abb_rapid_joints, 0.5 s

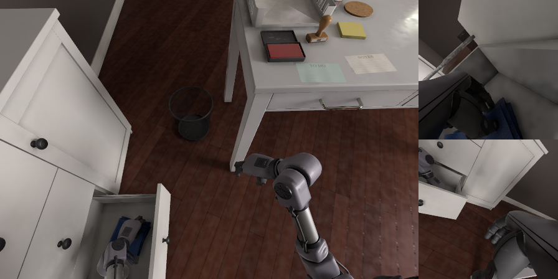R joints -11 10 139 30 -94 -24, 355 -223 487, 0 0 -100, 76 64 0, 60, tips 15 9 125, 24 84 125, 5 84 125, -11 40 66, -27 37 60. L joints -4 10 66 59 -33 -71, 381 273 139, 12 -5 -99, -84 52 -12, 21, tips 15 -29 124, 22 -65 125, 5 -64 125, -11 -40 66, -27 -37 59. Torso joints 50. Base. Head -20 62. Camera 220 -22 1145, 44 -16 -88, -34 -94 0
T_ROB_R: MoveAbsJ [-11.3,9.6,139.3,29.9,-94.4,-24.2], vmax, fine, tool0;
T_ROB_R: g_MoveTo 60.3;
T_ROB_R: Set_thumb [15.5,8.9,124.5];
T_ROB_R: Set_index [23.9,84.1,125.4];
T_ROB_R: Set_middle [5.0,84.2,125.2];
T_ROB_R: Set_ring [-11.3,39.8,66.3];
T_ROB_R: Set_little [-27.0,37.3,59.9];
T_ROB_L: MoveAbsJ [-4.2,9.9,65.8,58.7,-32.7,-71.0], vmax, fine, tool0;
T_ROB_L: g_MoveTo 20.8;
T_ROB_L: Set_thumb [14.9,-28.7,124.3];
T_ROB_L: Set_index [22.0,-64.7,125.2];
T_ROB_L: Set_middle [5.0,-64.3,125.2];
T_ROB_L: Set_ring [-11.3,-40.2,65.7];
T_ROB_L: Set_little [-27.0,-37.3,59.4];
Set_torso [50.2];
Set_base [0.0,0.0,0.0];
Set_head [-20.1,61.9];

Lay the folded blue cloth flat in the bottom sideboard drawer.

T_ROB_R: g_MoveTo 60.2;
T_ROB_R: Set_thumb [15.6,8.9,124.5];
T_ROB_R: Set_index [23.8,84.7,125.4];
T_ROB_R: Set_middle [5.0,85.0,124.4];
T_ROB_R: Set_ring [-11.3,39.6,66.6];
T_ROB_R: Set_little [-27.0,37.3,60.2];
T_ROB_L: MoveAbsJ [-2.1,7.4,64.7,46.1,-34.4,-61.6], vmax, fine, tool0;
T_ROB_L: g_MoveTo 37.0;
T_ROB_L: Set_thumb [14.9,-19.2,124.3];
T_ROB_L: Set_index [23.4,-74.1,125.2];
T_ROB_L: Set_middle [5.0,-73.9,125.2];
T_ROB_L: Set_ring [-11.7,-40.5,65.0];
T_ROB_L: Set_little [-27.3,-37.3,59.5];
